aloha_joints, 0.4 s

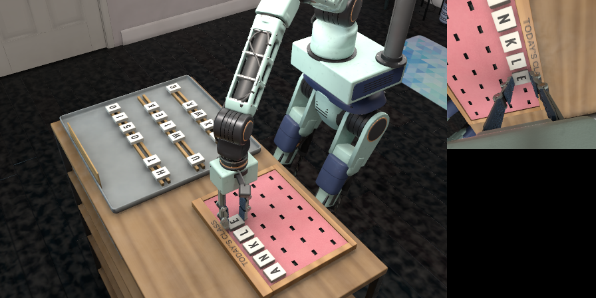R joints -25 55 4 78 -4 47 -60, 555 280 49, 0 1 -100, 100 0 0, 41. Torso joints 406. Base. Camera 976 943 957, -38 -65 -66, -85 52 -1
[-0.439, 0.954, 0.073, 1.365, -0.067, 0.820, -1.041, 0.30, 0.406, 0.000, 0.000, 0.000]

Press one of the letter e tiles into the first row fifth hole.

[-0.440, 0.955, 0.073, 1.364, -0.068, 0.821, -1.041, 0.40, 0.406, 0.000, 0.000, 0.000]
